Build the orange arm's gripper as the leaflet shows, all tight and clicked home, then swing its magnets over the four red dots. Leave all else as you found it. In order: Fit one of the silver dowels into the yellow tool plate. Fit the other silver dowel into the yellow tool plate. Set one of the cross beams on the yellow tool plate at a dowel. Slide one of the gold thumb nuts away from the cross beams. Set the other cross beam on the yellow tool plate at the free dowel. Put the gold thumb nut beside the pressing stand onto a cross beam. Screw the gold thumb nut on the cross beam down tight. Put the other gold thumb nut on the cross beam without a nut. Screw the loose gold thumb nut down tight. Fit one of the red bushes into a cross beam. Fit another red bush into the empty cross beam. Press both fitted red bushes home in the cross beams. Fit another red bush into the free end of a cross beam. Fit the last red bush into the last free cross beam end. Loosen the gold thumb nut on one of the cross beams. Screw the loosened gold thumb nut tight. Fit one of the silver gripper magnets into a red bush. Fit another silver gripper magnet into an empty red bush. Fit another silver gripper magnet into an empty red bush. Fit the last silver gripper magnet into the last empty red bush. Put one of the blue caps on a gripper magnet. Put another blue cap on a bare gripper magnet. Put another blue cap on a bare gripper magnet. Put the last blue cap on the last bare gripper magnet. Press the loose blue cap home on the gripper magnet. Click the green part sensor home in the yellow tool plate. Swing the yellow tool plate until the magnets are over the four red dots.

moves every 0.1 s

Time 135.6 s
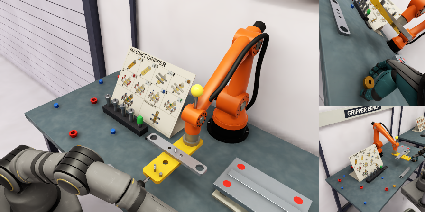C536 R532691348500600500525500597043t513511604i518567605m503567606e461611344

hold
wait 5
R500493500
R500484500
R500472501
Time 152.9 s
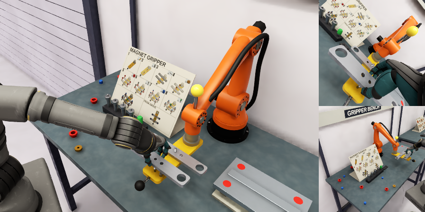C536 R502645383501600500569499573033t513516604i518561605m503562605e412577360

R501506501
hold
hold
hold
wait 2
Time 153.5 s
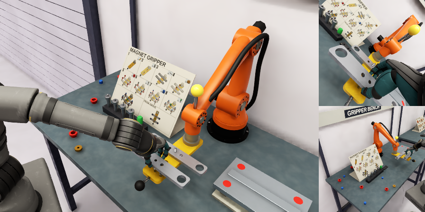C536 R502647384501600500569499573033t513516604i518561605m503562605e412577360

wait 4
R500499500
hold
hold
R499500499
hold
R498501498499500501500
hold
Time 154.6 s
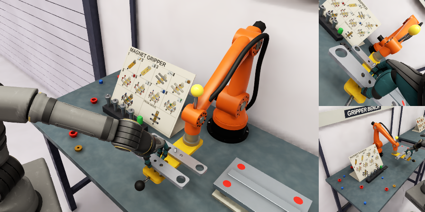C536 R502647383501600500569499573033t513516604i518561605m503562605e412577360

R499501499
R499501499
hold
R500500500
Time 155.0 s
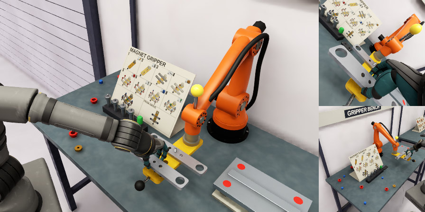C536 R501648383500600500569500573033t513516604i518561605m503562605e412577360

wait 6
R501499500
hold
R502500500
hold
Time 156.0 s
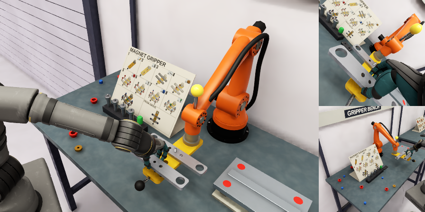C536 R501648383500600500569500573033t513516604i518561605m503562605e412577360

hold
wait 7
R500500501
R500501501
R500502501
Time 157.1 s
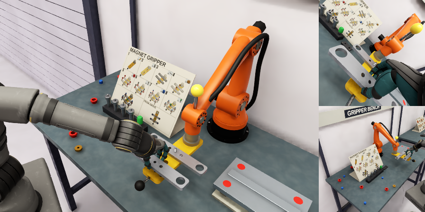C536 R501648383500600500569500573033t513516604i518561605m503562605e412577360

R501502501
R501502500
R501502500
R500502500
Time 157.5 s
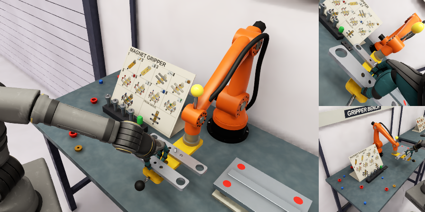C536 R502649383500600500569500573033t513516604i518561605m503562605e413577360

hold
R500501500
hold
hold
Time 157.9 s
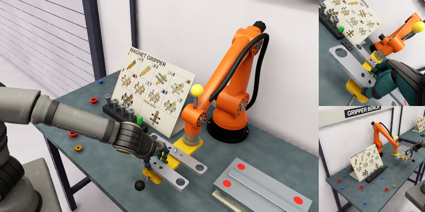C536 R501650383500600500569500573033t513516604i518561605m503562605e413577360

hold
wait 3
R501500500
R501501500
R501502500
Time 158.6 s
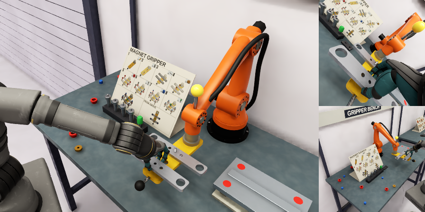C536 R502650383500600500569500573033t513516604i518561605m503562605e413577360

R500503500500501500500
R500504500
R500505500
R500505499
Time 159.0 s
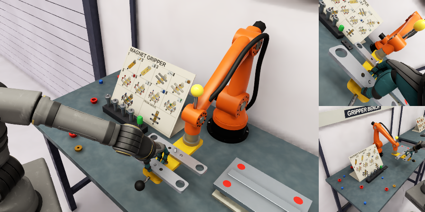C536 R502652383500600500569500572033t513516604i518561605m503562605e413577360

R500504499
R500504499
R500504500
R500504500
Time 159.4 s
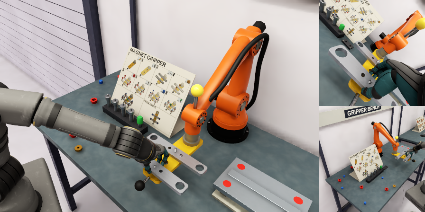C536 R501654383500600500569500572033t513516604i518561605m503562605e414577360

R500504500
hold
R500502500
hold
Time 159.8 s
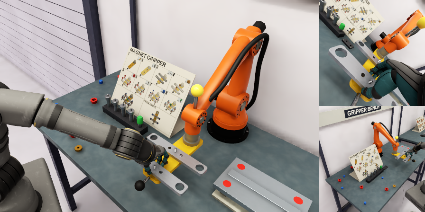C536 R501655383500600500569500572033t513516604i518561605m503562605e414577359

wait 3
R500500499
R500501499
R500502499
R500502500
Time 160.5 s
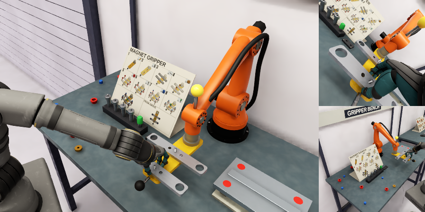C536 R501655383500600500569500572033t513516604i518561605m503562605e415578359

R500502500
R500502500
hold
R500501500
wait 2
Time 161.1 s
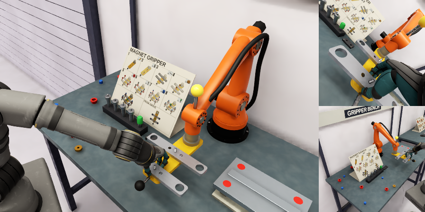C536 R501656383500600500569500572033t513516604i518561605m503562605e415578359

Rt502519495i499489498m501494499
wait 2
R501501500t501509498i500494499m500497499
Rt500499500i500499500m499499500
Rt500499500i500501500m499501500
Rt500498500i500502500m500502500
Rt500498500i500502500m500503500
Rt500498500i500503500m500503500
Rt500495500i500507500m500507500
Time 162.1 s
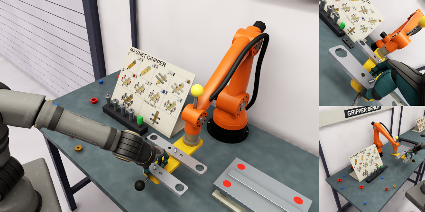C536 R501656383500600500569500572039t512513604i518564605m503565605e415578359

Ri500508500m500507500
Ri500508500m501507500
Ri500506500m501505500
hold
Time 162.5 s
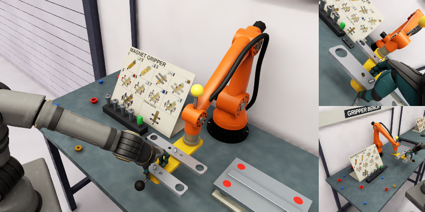C536 R501656383500600500569500572051t512509604i518573605m504572605e415578359

hold
Ri500500499m500501500
hold
R500499500i500498500m500499500
R500494500i500497500
R500488500i500497501m499499501
R501481500m499498500
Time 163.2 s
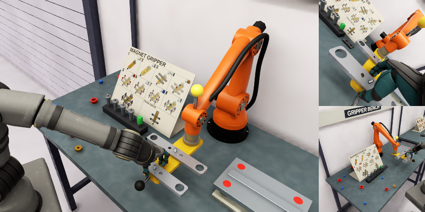C536 R501655383500600500569500572050t512509604i518570605m504572605e414577359

R502478500
R502480499m500498500
R502484499
R501488498
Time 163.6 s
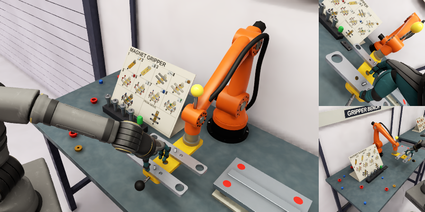C536 R502649383500600499569500572049t512509604i518569606m503570605e412577360

R501492499
R500496499
hold
hold
